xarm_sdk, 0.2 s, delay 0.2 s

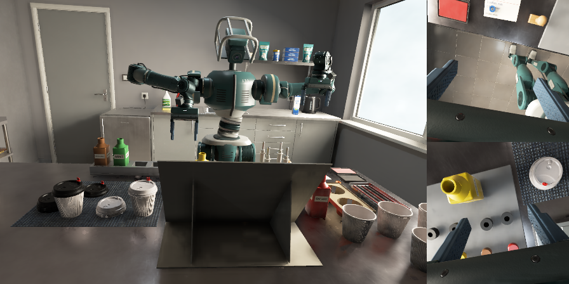R 478 -243 204, 34 -1 -94, -1 -100 1, 82. L 279 380 342, 0 0 -100, 0 -100 0, 110. Base. Camera 1462 -202 467, -96 8 -27, 7 100 5
right.set_servo_cartesian([478.3, -243.3, 203.9, 179.5, -19.8, -0.2])
right.set_gripper_position(637)
left.set_servo_cartesian([278.7, 380.5, 342.5, -179.9, -0.1, 0.1])
left.set_gripper_position(850)
base.move(0.0, 0.0, 0.0)

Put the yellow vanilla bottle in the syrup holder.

right.set_servo_cartesian([511.5, -176.1, 191.0, 179.7, -20.0, -0.1])
left.set_servo_cartesian([278.9, 380.6, 342.5, -180.0, 0.0, 0.1])
base.move(-0.1, -0.1, 0.0)
